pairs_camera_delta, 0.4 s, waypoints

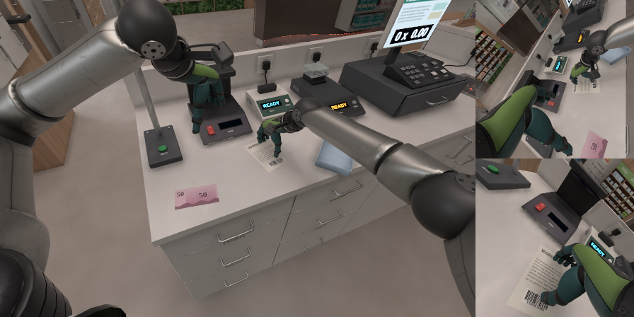R 107 -41 737, -1 69 72, -52 -62 59, 70, tips 15 4 125, 21 89 126, 4 89 125, -12 90 122, -27 90 109. L -66 -103 490, 0 70 72, -39 66 -64, 96, tips 15 12 123, 21 -106 124, 4 -106 125, -13 -107 122, -28 -104 102. Camera 1453, 0 -70 -72

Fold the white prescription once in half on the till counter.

R: position x=-2 y=+6 z=+8 rotation rx=-0.1 ry=-0.1 rz=-0.9 thumb thumb_x=+0 thumb_y=+0 thumb_z=+0 index index_x=+0 index_y=+0 index_z=+0 middle middle_x=+0 middle_y=+0 middle_z=+0 ring ring_x=+0 ring_y=+0 ring_z=+0 little little_x=+0 little_y=+2 little_z=+0 | L: position x=+0 y=+0 z=+0
